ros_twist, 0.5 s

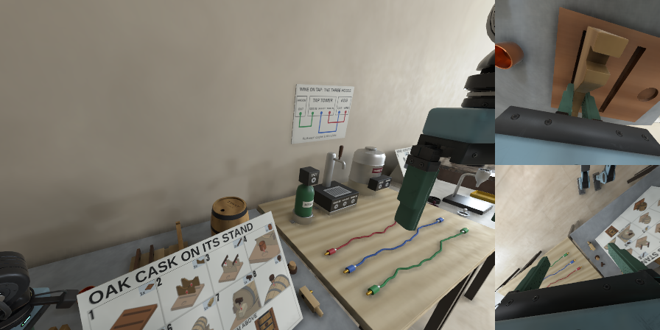R 355 -247 437, 0 0 -100, 0 100 0, 110. L 385 457 77, -4 17 -98, -98 -17 1, 16. Base. Camera 182 0 565, 94 0 -34, 0 -100 0

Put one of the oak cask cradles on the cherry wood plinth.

right_twist: {linear: {x: 0.000, y: 0.000, z: 0.000}, angular: {x: 0.00, y: 0.00, z: 0.00}}
right_gripper: {position: 0.110}
left_twist: {linear: {x: 0.007, y: 0.008, z: -0.008}, angular: {x: 0.00, y: 0.00, z: -0.02}}
left_gripper: {position: 0.000}
cmd_vel: {linear: {x: 0.000, y: 0.000}, angular: {z: 0.000}}
